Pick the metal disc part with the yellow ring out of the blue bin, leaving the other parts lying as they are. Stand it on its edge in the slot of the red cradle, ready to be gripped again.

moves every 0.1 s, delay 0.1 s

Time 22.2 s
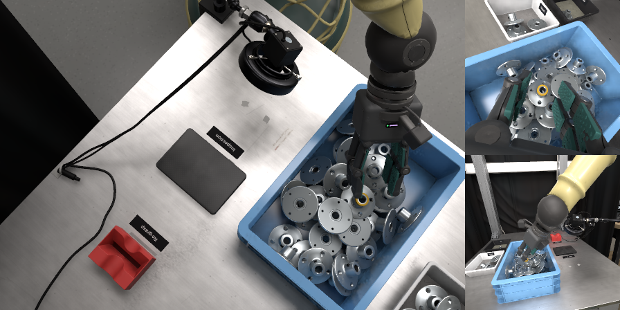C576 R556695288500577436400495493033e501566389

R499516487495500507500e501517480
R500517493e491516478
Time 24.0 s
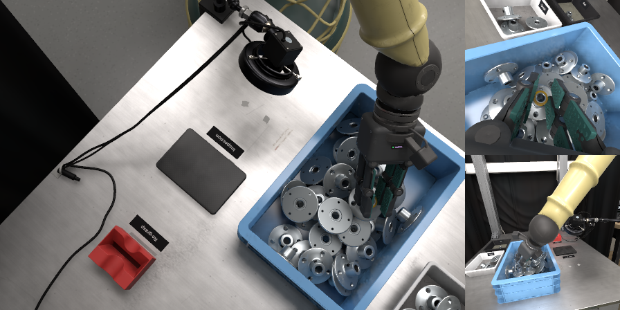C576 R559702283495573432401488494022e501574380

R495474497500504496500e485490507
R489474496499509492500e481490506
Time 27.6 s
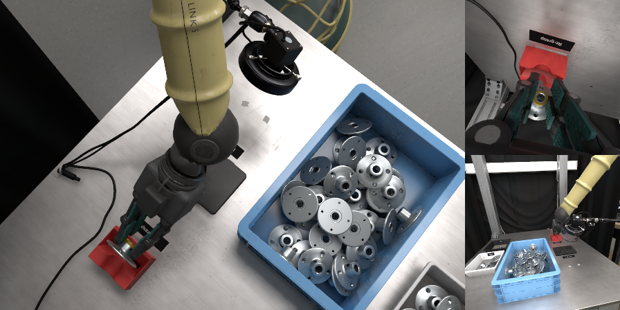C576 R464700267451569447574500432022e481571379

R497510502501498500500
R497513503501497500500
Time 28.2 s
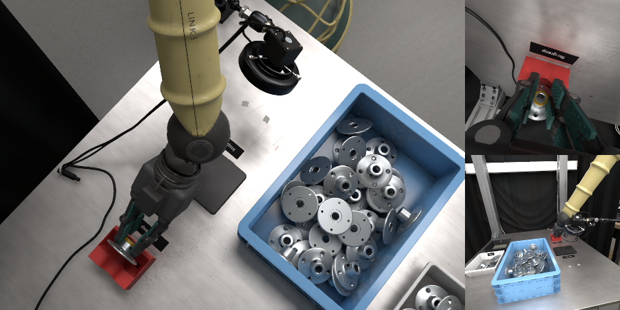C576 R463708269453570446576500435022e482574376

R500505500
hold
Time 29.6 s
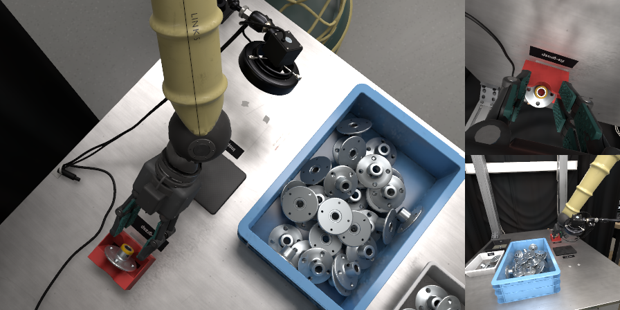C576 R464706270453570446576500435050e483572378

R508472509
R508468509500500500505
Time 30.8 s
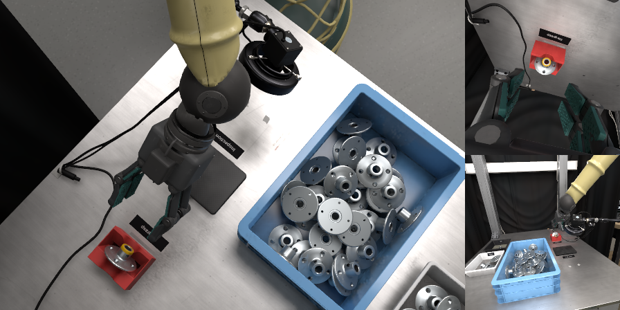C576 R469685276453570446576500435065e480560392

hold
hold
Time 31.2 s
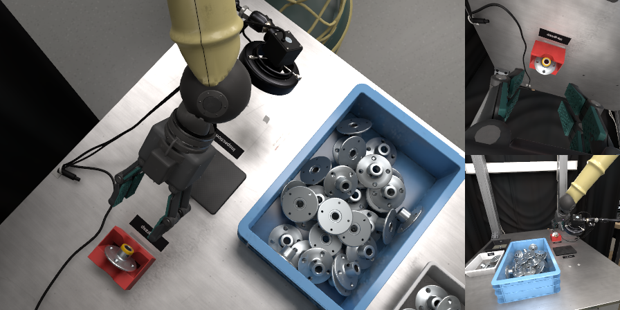C576 R469685276453570446576500435065e480560392

hold
hold
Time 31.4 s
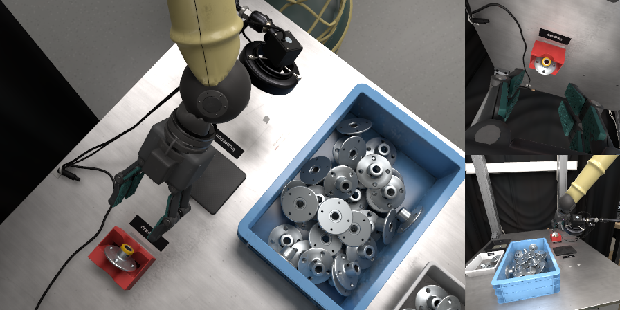C576 R469685276453570446576500435065e480560392

hold
hold
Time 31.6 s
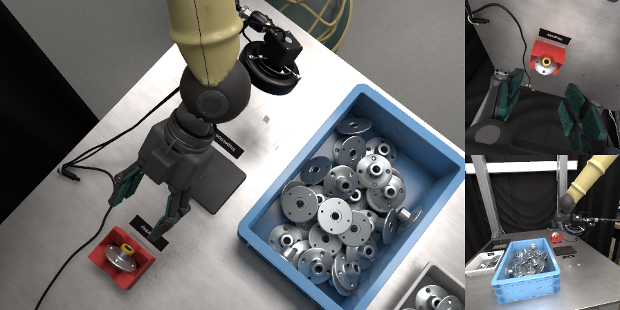C576 R469685276453570446576500435065e480560392

done
